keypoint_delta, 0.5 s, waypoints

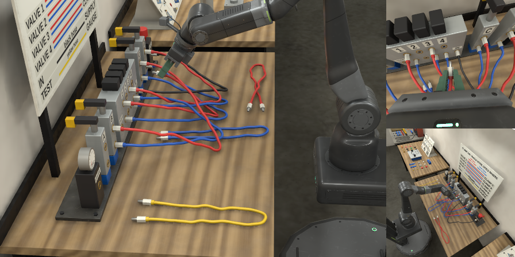R -135 861 1657, -56 81 14, 25 0 97, 13. Base. Camera 1025, -3 54 84, 100 5 0

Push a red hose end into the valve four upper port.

R444527515519511492507511467 B500500500
